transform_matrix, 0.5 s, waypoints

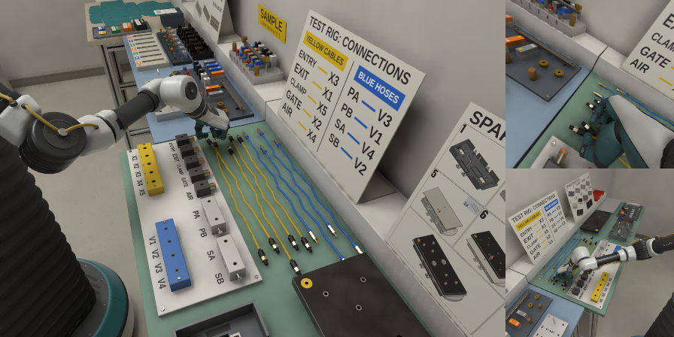R 442 -517 879, 6 22 -97, 74 -66 -10, 9, tips 17 30 107, 18 64 108, 6 43 74, -10 40 66, -21 39 59. Base. Camera -312 -964 1480, 71 29 -64, 38 -92 0
matrix: 0.670 0.740 0.060 0.442 0.715 -0.665 0.218 -0.517 0.201 -0.103 -0.974 0.879; gripper: 0.009; thumb: 0.017 0.030 0.107; index: 0.018 0.064 0.108; middle: 0.006 0.043 0.074; ring: -0.010 0.040 0.066; little: -0.021 0.039 0.059
base: 0.000 0.000 0.000

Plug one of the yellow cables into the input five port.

matrix: 0.641 0.767 0.030 0.444 0.749 -0.634 0.193 -0.509 0.167 -0.102 -0.981 0.852; index: 0.017 0.065 0.108; ring: -0.010 0.040 0.067
